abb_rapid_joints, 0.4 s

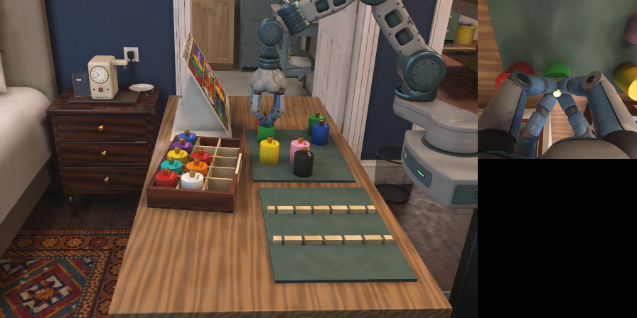R joints 70 -61 30 94 0 56 -53, 529 -221 84, 0 0 -100, 71 70 0, 8, tips 0 -14 156, 13 0 156, 0 13 156, -14 0 155. Torso joints 594. Base. Camera 684 1111 585, -5 -90 -43, -100 4 2
MoveAbsJ [70.4,-61.4,29.6,94.4,-0.1,56.0,-53.4], vmax, fine, tool0;
g_MoveTo 8.2;
Set_thumb [0.0,-14.3,155.5];
Set_index [13.2,0.0,155.5];
Set_middle [0.0,12.9,155.6];
Set_ring [-14.1,0.0,155.3];
Set_torso [593.6];
Set_base [0.0,0.0,0.0];

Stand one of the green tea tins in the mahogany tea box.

MoveAbsJ [69.9,-60.9,28.1,93.7,-0.1,58.1,-53.4], vmax, fine, tool0;
g_MoveTo 0.0;
Set_thumb [0.0,-5.7,151.3];
Set_index [-0.4,0.0,148.0];
Set_middle [0.0,-1.6,147.9];
Set_ring [-0.5,0.0,147.9];
